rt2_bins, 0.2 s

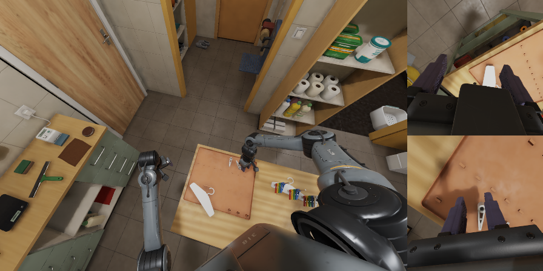R 218 -373 84, -32 6 -95, -2 100 7, 33. L 453 96 267, 0 0 -100, 0 -100 0, 94. Base. Camera 211 -30 1042, 35 -21 -91, -51 -86 0

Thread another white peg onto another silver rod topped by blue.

0 157 131 123 119 137 96 166 128 128 128 128 128 128 0 128 128 128
